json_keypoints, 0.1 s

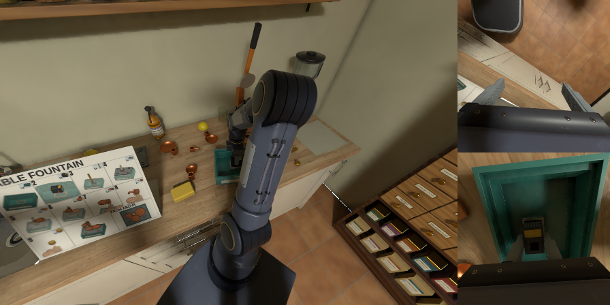R 274 -477 54, 0 0 -100, -67 74 0, 36. L 392 398 213, 0 0 -100, 0 100 0, 110. Base. Head -54 48. Camera 18 -64 639, 39 -54 -74, -81 -59 0
{"right": {"points": [274.4, -476.2, 173.8, 292.9, -497.2, 53.8, 255.5, -456.1, 53.7]}, "left": {"points": [392.4, 397.7, 333.0, 392.1, 462.7, 213.0, 392.1, 332.7, 213.0]}, "base": [0.0, 0.0, 0.000], "head": [-0.942, 0.837]}

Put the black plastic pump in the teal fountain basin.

{"right": {"points": [274.0, -476.1, 171.2, 280.5, -484.0, 51.2, 267.1, -469.2, 51.1]}, "left": {"points": [392.1, 398.0, 333.0, 391.9, 462.9, 213.0, 391.9, 332.9, 213.0]}, "base": [0.1, 0.0, 0.001]}
